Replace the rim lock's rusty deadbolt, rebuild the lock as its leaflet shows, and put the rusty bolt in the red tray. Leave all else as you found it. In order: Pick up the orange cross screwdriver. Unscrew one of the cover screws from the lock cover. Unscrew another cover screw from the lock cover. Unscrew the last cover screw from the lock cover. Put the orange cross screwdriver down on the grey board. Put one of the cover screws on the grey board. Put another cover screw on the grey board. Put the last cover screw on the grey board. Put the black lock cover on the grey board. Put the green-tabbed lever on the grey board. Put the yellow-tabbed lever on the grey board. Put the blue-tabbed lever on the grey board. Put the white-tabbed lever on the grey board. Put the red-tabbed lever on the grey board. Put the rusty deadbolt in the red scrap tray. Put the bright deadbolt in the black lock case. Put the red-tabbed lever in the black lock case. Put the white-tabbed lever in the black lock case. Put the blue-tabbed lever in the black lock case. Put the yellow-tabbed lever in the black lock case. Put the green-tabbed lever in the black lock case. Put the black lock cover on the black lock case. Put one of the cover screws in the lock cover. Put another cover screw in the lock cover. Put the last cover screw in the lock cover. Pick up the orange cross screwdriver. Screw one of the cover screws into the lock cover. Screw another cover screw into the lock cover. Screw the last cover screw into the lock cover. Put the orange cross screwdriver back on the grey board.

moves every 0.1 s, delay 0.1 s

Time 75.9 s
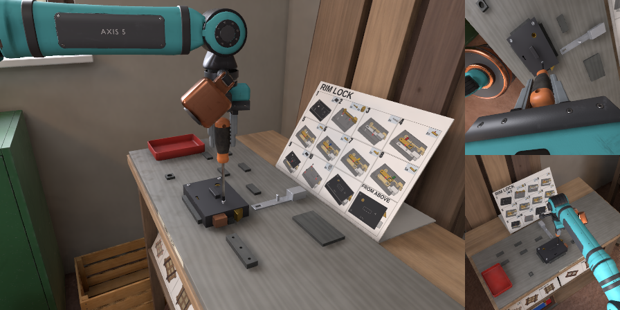C524 R494570421500600499599500516033

R497500499501457500500
R498500500500453501500
R498500500500452501500
R498500501500451501500
R496500499501451500500
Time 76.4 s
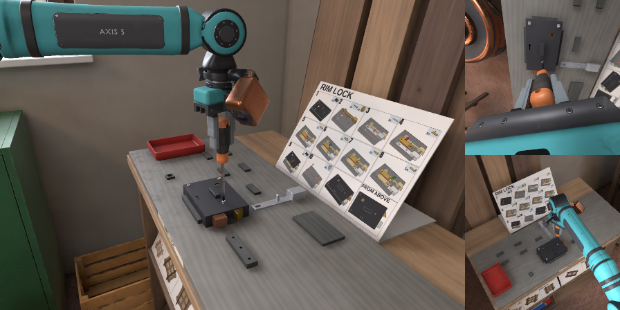C524 R493570421500600499567500574033

R496500499501451500500
R497500499501452501500
R497500499500452501500
R497500499500452501500
R498500498501452501500
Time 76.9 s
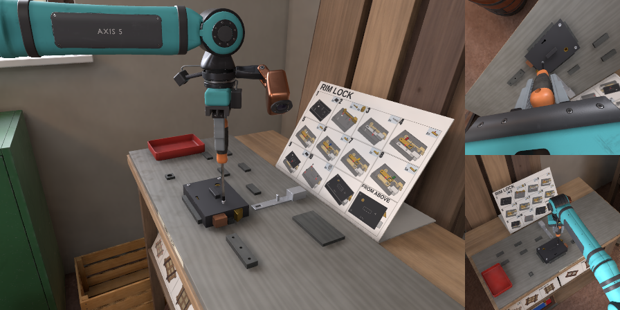C524 R493570420501600499500501600033

R498500498501452501500
R500500498501451502500
R498500499500451501500
R499500499500451501500
R499500500500452501500
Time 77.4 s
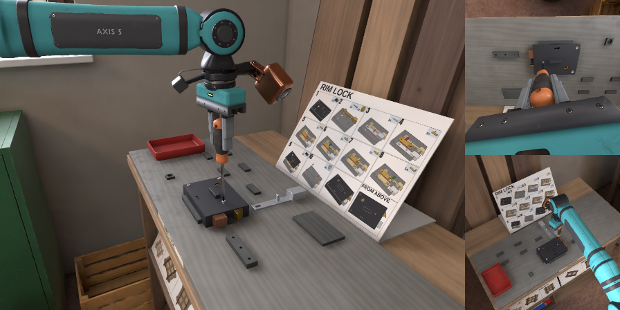C524 R493570420501600500433501574033

R500500500500452502500
R500500499500452502500
R499500498501452501500
R499500498501452501500
R499500499500452501500
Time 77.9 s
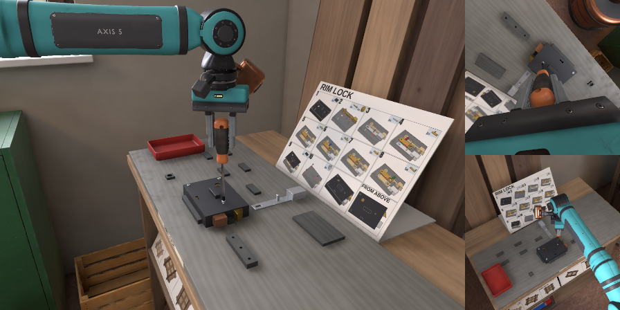C524 R493570419501600500400501509033

R500500501499452502500
R500500501499452502500
R501500500500452502500
R499500500500452501500
R499500500500452501500
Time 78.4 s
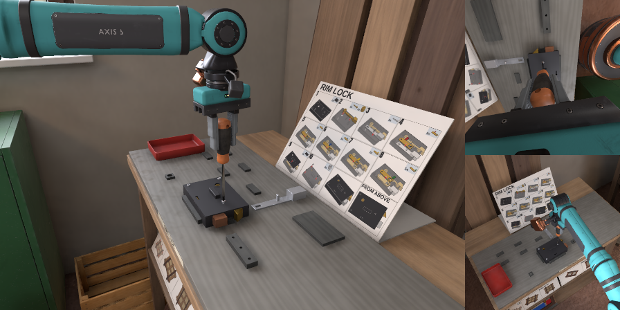C524 R494570419501600500420501440033

R499500502499452501500
R499500502499452501500
R499500502499456501500
R499500501500461501500
R499500501500471501500
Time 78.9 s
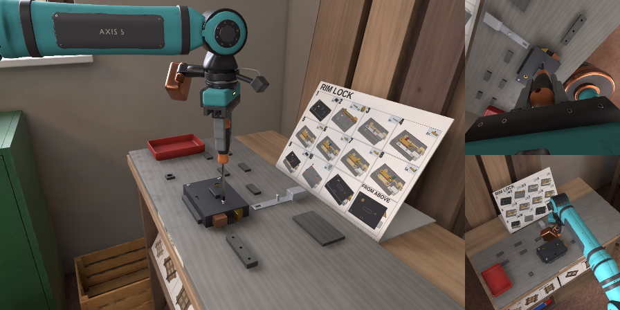C524 R494570420501600500478500402033

R499500501500481501500
R499500502499490501500
hold
hold
hold
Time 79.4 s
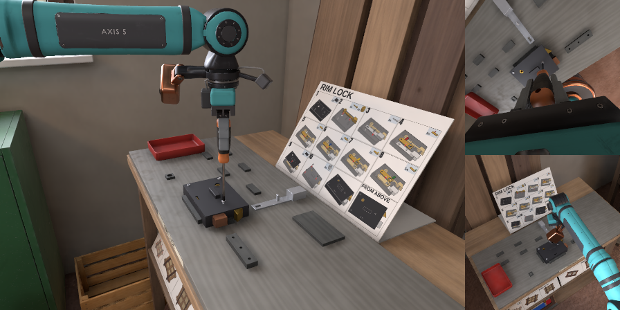C524 R494570420500600499502499400033

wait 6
R498498500
R498496500
R498494500
R498493498501501501500
R499495498501506501500
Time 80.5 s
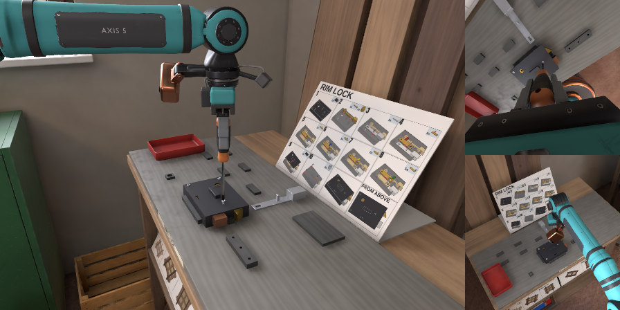C524 R494569420500600499502499400033

R499498499500513500500
R499499499500525500500
R497499499500537499500
R497498499500549499500
R499498499500557500500
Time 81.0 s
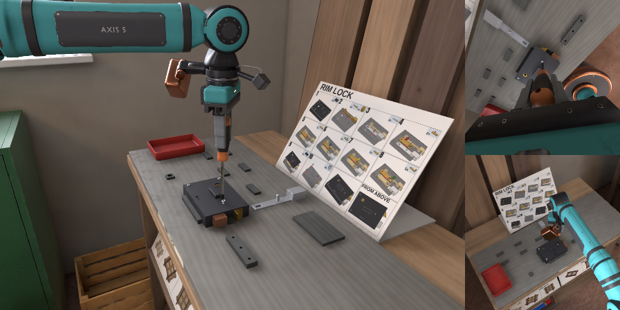C524 R494569420500600500468500405033

R499498500500562500500
R499499499500563500500
R497498499500564499500
R496498499500564499500
R496498500500564499500
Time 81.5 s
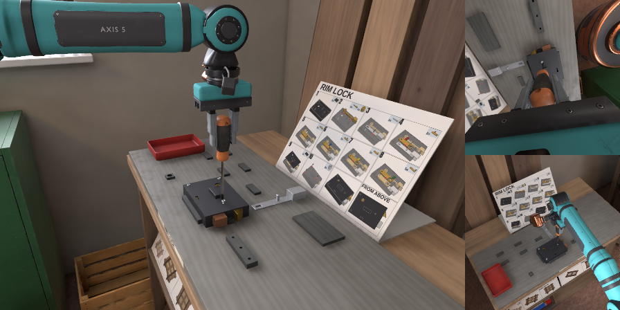C524 R493568420499600500404499471033

R496499501500564499500
R496498501500564499500
R497498501500564499500
R499498500500563500500
R499498500500563500500
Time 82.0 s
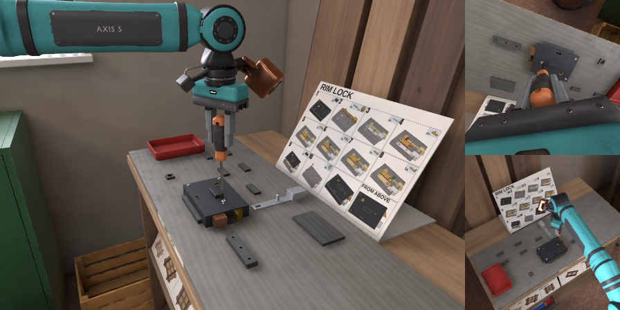C524 R492568420500600500423500564033

R499498501500564500500
R498498501500564500500
R499498503499564500500
R499499503499564500500
R500499503499564500500
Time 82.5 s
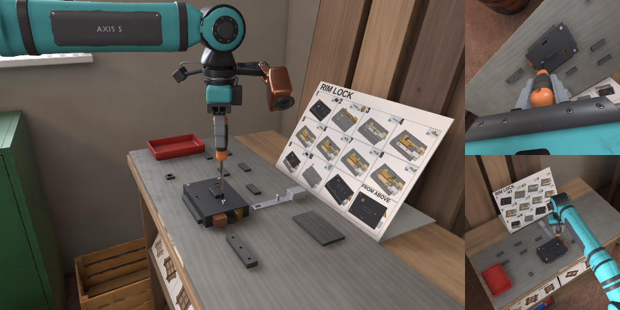C524 R493568420500600501511499599033

R499499500500564500500
R500498500500563500500
R500498500500562500500
R500498501500558500500
R501499501500551501500
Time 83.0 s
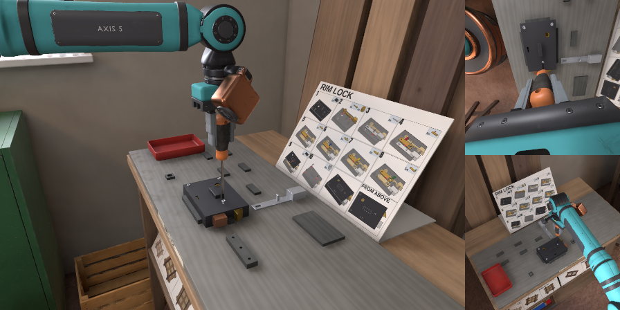C524 R493568421501600500588499547033

R501499501500538501500
R501499501500525501500
R499501500500513500500
R498503500
R499505499500502500500
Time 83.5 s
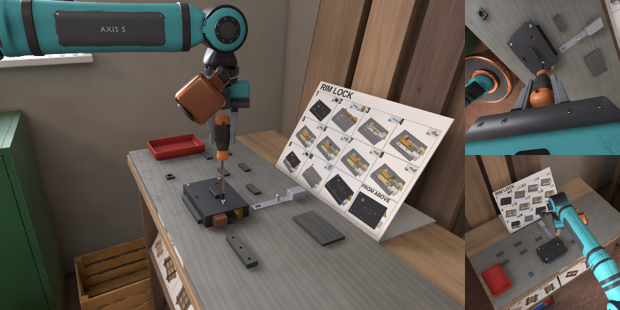C524 R493569421500600500600500502033

R499505500500500500500
R499504499500496500500
R499504499500491500500
R498504499500481500500
R498504501499472500500
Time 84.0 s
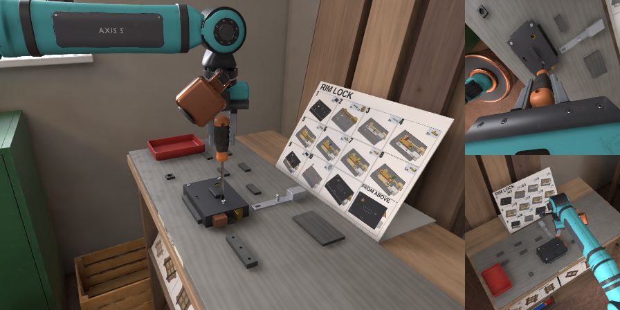C524 R493569421500600501600500508033

R498503501499462500500
R498503501499456500500
R498503499500453500500
R498503498501452500500
R498503498501451500500
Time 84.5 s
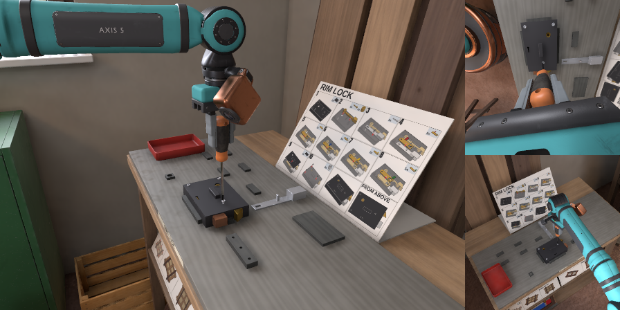C524 R493569421500600499578500563033

R499503498501451500500
R498503500500451500500
R499503499501451500500
R499503499501451500500
R498503499501452500500
